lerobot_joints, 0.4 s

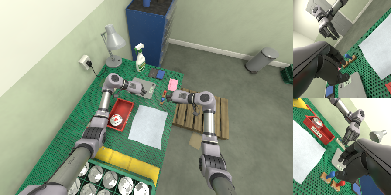R joints 21 12 79 -117 82 94, 540 -125 168, 25 24 -94, 13 95 28, 25, tips 15 27 125, 22 67 126, 5 67 125, -11 40 66, -27 38 59. L joints 33 6 59 -123 87 74, 582 94 152, 26 -25 -93, 14 97 -22, 25, tips 15 -27 125, 22 -66 125, 5 -67 125, -11 -40 66, -27 -38 59. Torso joints 491. Base. Head 6 63. Camera 222 7 824, 44 5 -89, 11 -99 0
{"right_j1.pos": 21.3, "right_j2.pos": 12.0, "right_j3.pos": 78.7, "right_j4.pos": -117.1, "right_j5.pos": 82.0, "right_j6.pos": 94.1, "right_grip.pos": 26, "right_thumb_x.pos": 15.2, "right_thumb_y.pos": 27.0, "right_thumb_z.pos": 124.5, "right_index_x.pos": 22.3, "right_index_y.pos": 67.0, "right_index_z.pos": 125.6, "right_middle_x.pos": 5.0, "right_middle_y.pos": 66.8, "right_middle_z.pos": 125.4, "right_ring_x.pos": -11.3, "right_ring_y.pos": 40.1, "right_ring_z.pos": 66.3, "right_little_x.pos": -27.0, "right_little_y.pos": 37.6, "right_little_z.pos": 59.4, "left_j1.pos": 32.9, "left_j2.pos": 6.3, "left_j3.pos": 59.4, "left_j4.pos": -122.7, "left_j5.pos": 87.1, "left_j6.pos": 74.3, "left_grip.pos": 26, "left_thumb_x.pos": 15.2, "left_thumb_y.pos": -26.9, "left_thumb_z.pos": 124.5, "left_index_x.pos": 22.2, "left_index_y.pos": -66.5, "left_index_z.pos": 125.2, "left_middle_x.pos": 5.0, "left_middle_y.pos": -66.7, "left_middle_z.pos": 125.3, "left_ring_x.pos": -11.3, "left_ring_y.pos": -40.3, "left_ring_z.pos": 66.1, "left_little_x.pos": -27.1, "left_little_y.pos": -37.8, "left_little_z.pos": 59.4, "t1.pos": 490.8, "forward.pos": 0.0, "left.pos": 0.0, "turn_left.pos": 0.0, "pan.pos": 6.5, "tilt.pos": 63.5}

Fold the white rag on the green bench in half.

{"right_j1.pos": 21.5, "right_j2.pos": 9.9, "right_j3.pos": 76.2, "right_j4.pos": -134.6, "right_j5.pos": 89.2, "right_j6.pos": 104.1, "right_grip.pos": 26, "right_thumb_x.pos": 15.3, "right_thumb_y.pos": 27.1, "right_thumb_z.pos": 124.5, "right_index_x.pos": 22.3, "right_index_y.pos": 66.6, "right_index_z.pos": 125.8, "right_middle_x.pos": 5.0, "right_middle_y.pos": 66.9, "right_middle_z.pos": 125.4, "right_ring_x.pos": -11.3, "right_ring_y.pos": 40.1, "right_ring_z.pos": 66.6, "right_little_x.pos": -26.9, "right_little_y.pos": 37.6, "right_little_z.pos": 59.4, "left_j1.pos": 37.0, "left_j2.pos": 3.7, "left_j3.pos": 51.8, "left_j4.pos": -140.5, "left_j5.pos": 94.3, "left_j6.pos": 82.3, "left_grip.pos": 26, "left_thumb_x.pos": 15.3, "left_thumb_y.pos": -27.1, "left_thumb_z.pos": 124.5, "left_index_x.pos": 22.3, "left_index_y.pos": -66.3, "left_index_z.pos": 125.8, "left_middle_x.pos": 5.0, "left_middle_y.pos": -66.8, "left_middle_z.pos": 125.4, "left_ring_x.pos": -11.2, "left_ring_y.pos": -40.5, "left_ring_z.pos": 66.1, "left_little_x.pos": -27.0, "left_little_y.pos": -37.8, "left_little_z.pos": 59.3, "t1.pos": 490.9, "forward.pos": 0.0, "left.pos": -0.1, "turn_left.pos": 0.0, "pan.pos": 6.5, "tilt.pos": 63.5}
